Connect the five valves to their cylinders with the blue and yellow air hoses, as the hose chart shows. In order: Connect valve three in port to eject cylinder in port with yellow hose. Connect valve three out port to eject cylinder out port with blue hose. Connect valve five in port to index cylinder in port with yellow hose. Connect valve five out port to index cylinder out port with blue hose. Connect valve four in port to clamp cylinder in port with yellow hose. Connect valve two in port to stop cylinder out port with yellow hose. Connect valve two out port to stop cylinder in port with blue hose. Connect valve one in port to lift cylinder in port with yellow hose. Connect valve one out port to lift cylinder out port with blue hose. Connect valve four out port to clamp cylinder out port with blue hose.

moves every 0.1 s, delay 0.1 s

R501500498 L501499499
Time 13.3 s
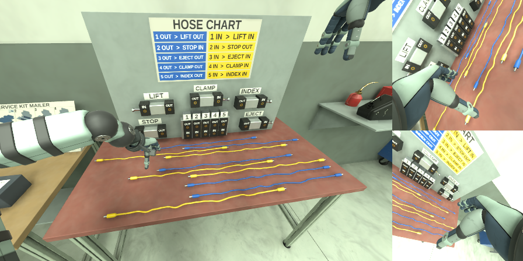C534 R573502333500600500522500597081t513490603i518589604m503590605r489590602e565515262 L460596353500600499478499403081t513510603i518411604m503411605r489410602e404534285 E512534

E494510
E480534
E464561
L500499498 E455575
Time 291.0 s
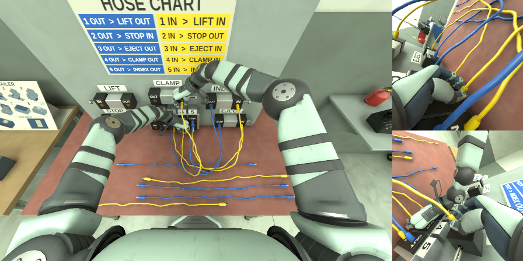C554 R486612373499598521400500497009t512530604i519551605m506550605r492536547e550549309 L484667372501599516400500502007t512474605i521455606m506454606r492464546e438580312 E500554

Rt502519492i499491497m499490496 L500499499
R501498500502500500500t503525488i499488495m499487494 Lt503475491i496512496m499512494
R501497500504499500500t503526488i499487495m499486493 L500499500502500501500t503474490i496512495
R502496501505498501500m499485493 L500499501503500501500t503473489i496513494m500513493
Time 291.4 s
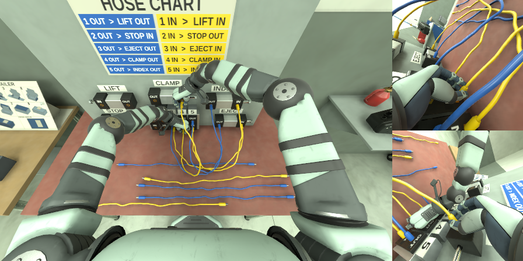C554 R486612373499597524400500496008t512530604i520551605m505550605r492536547e551548309 L484667372500599516400500502007t512474605i521454606m503454606r492464546e437580312 E500554

R502496503 L499498502503500500500t504470487i495515493m501515492
R502496504503500500500 L499498503503500500500t504468485i495516493m501516491
R502498505504500500500 L499498505503500500500t504467484i496517492
R502499505504500500500 L498499506504499500500i499519492
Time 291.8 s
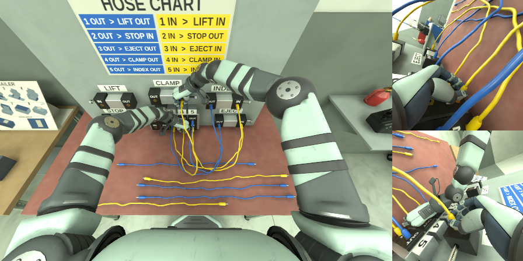C554 R486611374498596528400500494007t513531604i521551605m503549605r492536547e552547309 L484667373501598520400500503007t513473605i520453606m506454606r492464546e437579312 E500554

R503499506503501500500t501526487i497486494 L499499506504499500500i496518492
R503499507503501500500 L499499506503500500500
R503500506503501500500 L499499506502500500500
R503499505501501500500
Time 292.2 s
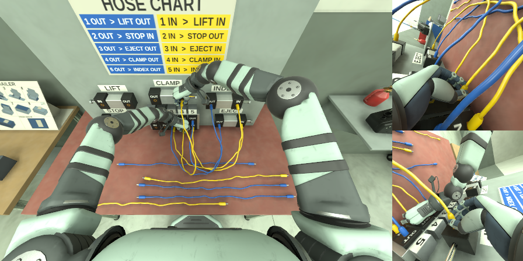C554 R486611376499595532400500494006t514531604i520552605m502548605r492536547e552547310 L484667374501597523400500503007t514473605i524454606m506453606r492464546e437580313 E500554

R502499504499501500500 L500499503499499500500
R502500503498501500500t499525488i497485494 L500499502
hold
L500499502500500501500
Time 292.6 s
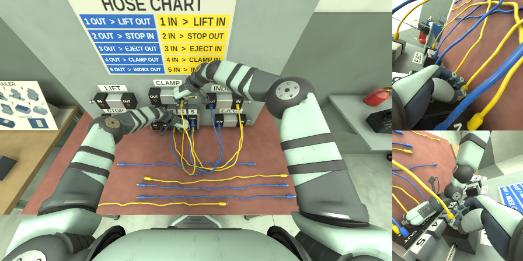C554 R486611375499596529400500495006t513531604i519552605m502548605r492536547e552548309 L484667374501598522400500502007t514473605i524455606m506453606r492464546e437580312 E500554

hold
hold
hold
R503500501t499513495i499492498m502493497 L500499500t502469487i493515494m498515492r500500501
R503500499t500501500i500499500m500499500 L500499499501500500500t500482493i495505497m499506495r500501504
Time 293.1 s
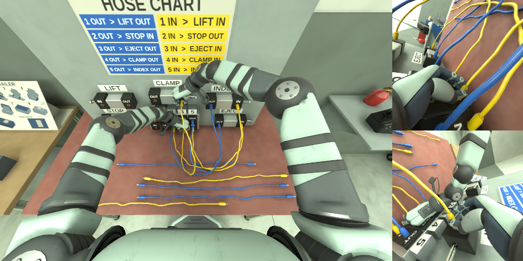C554 R486611375499596529400500495006t513531604i519552605m502548605r492536547e552548309 L484667374500598521400500502007t514473605i524455606m506454606r492464546e438580312 E500554

R502500498502502500500t500499500i500501500m499500500 L499499498503500500500t499497498i496494499m500495498r500501506
R501501497503503500500m499500500 L499500498505500500500t499503499i498491499m501491499r500501506
R501502497504504500500t500500499i500501499m500501499e506503501 L499500497508499500500i500491500m500492500r500501505
R500502496504504501500i500501500 L499500495509499500500t499504500i499494500
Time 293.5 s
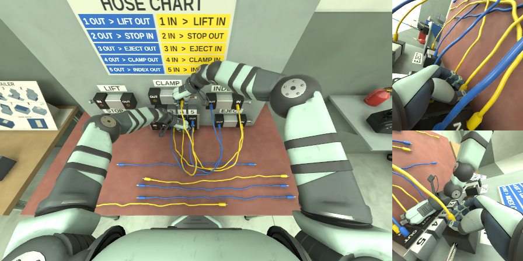C554 R486611374499595532400500497010t513529604i519553605m502550606r492536547e554546308 L484667373500597525400500502012t513473604i521449605m506448605r492465552e435578311 E500554

R500502496503503501500t500497500i500504500m499503500 L499500496507500499500i499498500m500499500
Ri500503500m499503500 L499500497504500500500t500501500i499501500r500500501
Ri500501500
Rt500498500i500499500m501501500r500499502
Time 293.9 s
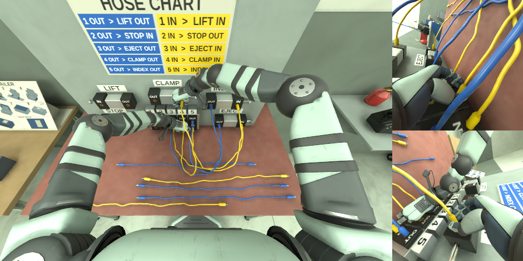C554 R486612373500593536400500502016t513526604i519556605m502553605r492536547e556546308 L483667372501594535400500501020t513477604i520444606m506444605r492466555e430577310 E500554

Ri500498500r500499503
Ri500499500m502501500r500498505
Rm502501500r500499505
Rt500499500i501500500m502501500r500499505
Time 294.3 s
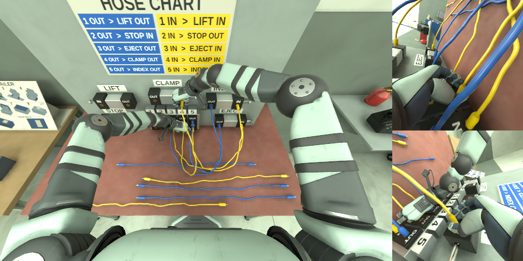C554 R486612373500593536400500502017t513525604i519555605m503554605r492535550e556546308 L483667372500594535400500501020t513477604i520445606m506444605r492466556e430577310 E500554

R501499498
Rm501500500r500500502
hold
hold
R501499498500501499500t500502500i500498500m500497500 L501499499t500497500i500505499m500503500
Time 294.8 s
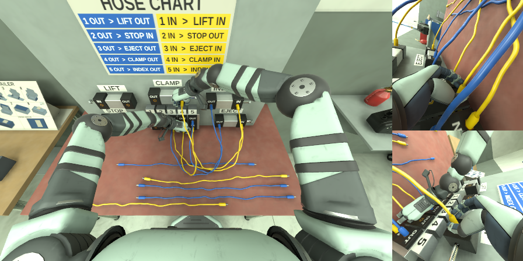C554 R486612373500593536400500501018t513524604i520554605m505555605r492534555e557546308 L483667372500594535400500501020t513477604i520445606m506444605r492466556e430577310 E500554

Rt500503500i500496500m500495500 Lt500496500i500506499m500505500
L501499499t500496500i500506500
R501499498t500503500i500496500m500495500 Lt500496500i500504500m500505500
Ri500496500m501500500 L501499499t500496500i500501500m500505500
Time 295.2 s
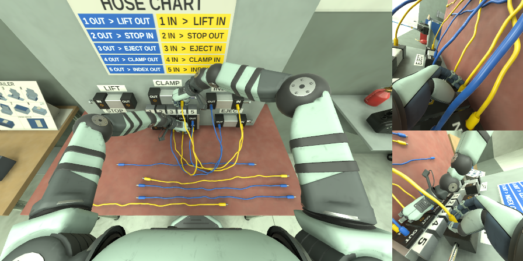C554 R486612373501593536400500502013t513526604i520551605m505551605r492534555e556546308 L483667372500594535400500501012t513474604i520450605m506449605r492466556e430577310 E500554

Rt500498500i500496500 Lt500494499i499503499m500502499
Rt500501500i499500500m500498499 Lt502480492i498510496m499508495r500500498
Rt502515495i498494497m499491496r500500499 Lt504468483i497517492m499515491
Rt503527488i497488494m499485493r500500497 Lt505465480i496519491m499517490r500500497
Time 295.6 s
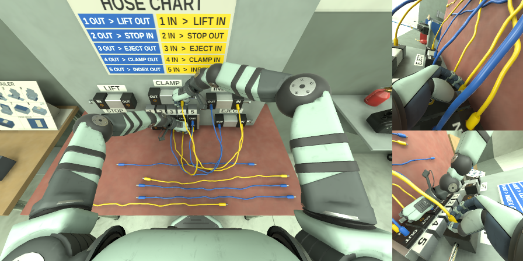C554 R486611373501593536400500502011t513526604i520549605m506550605r492534555e556545308 L483667372500594535400500501008t513471604i520452605m506450605r492466555e431577310 E500554

R501498499t504530485i497485493m499484492 Li495519491m497517491
R501498500500499500500t504529485r500500498 L501499499500501499500t504465480i493517492m496517491r500500498
R502498501t504529486i498484493m499484492r500500498 L499498502501502499500i494519491m500518491r500500498
R504498504500499500500t505531483i499481491m503483490r500500498 L498498504501502500500r500500498
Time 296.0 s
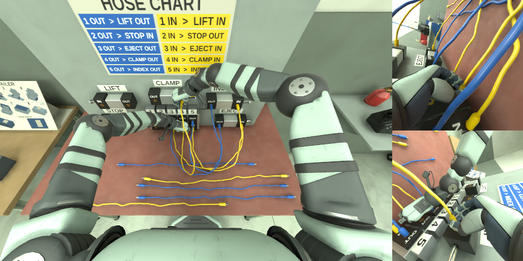C554 R486611373501594535400501501007t512529603i517549605m500548605r492534552e556545308 L484667372502594535400501503007t513470604i519451605m506451604r492466552e431577311 E500554

R505499505500498500500r500500498 L499498505
Rr500500498 L499498505500501501500t505465480i495520491m500519490r500500498
R503500504t503532482r500500498 L499499505
L499499505501499500500
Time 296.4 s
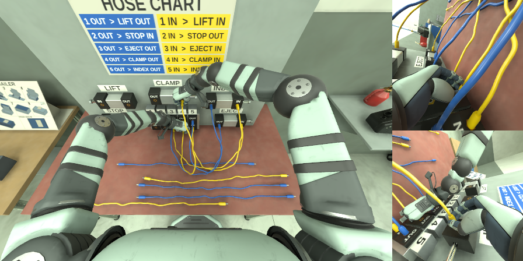C554 R486611374500594535400501498007t513529603i518549605m506548605r492534549e555546309 L483667373502594535400500506006t513470604i521452606m504451605r492466550e432578311 E500554

Li494521490r500499498
Rr500501499
hold
R503500504 L499499505501500500500
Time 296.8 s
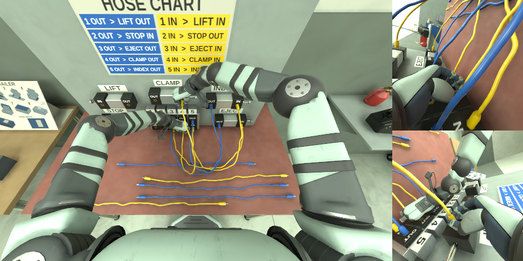C554 R486611375500594535400501498007t513529603i518549605m506548605r492535548e555546309 L483667374502594535400500505006t513470604i522452606m505451605r492465547e432578312 E500554

R503500505 L499499506t505464479m499519490r500499499
R503500507t502532483r500501499 L498498507501500500500
R504500508501500500500 L498498508501500500500
R504500509 L498499509501500500500
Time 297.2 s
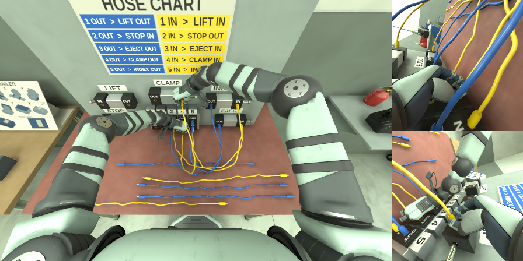C554 R487611376500594535400501498007t513529603i518549605m507549605r492536547e554547310 L483667375503594535400501506006t514470604i523452606m506451605r492464547e433579312 E500554

R504501509
hold
hold
R504501509 L498499510501500501500
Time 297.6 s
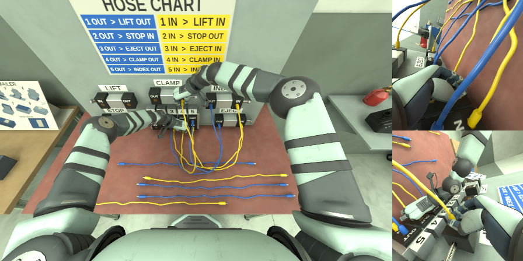C554 R487611376500594535400501497007t514529603i518549605m507549605r492536547e554548311 L483667375503594534400501507006t514470604i523452606m507451605r492464546e433579313 E500554

R504501510 L498499511
R504501511 L497499512502500500500
R505502512t500531483i498482492 L497499513
R505502513501501500500 L497499513
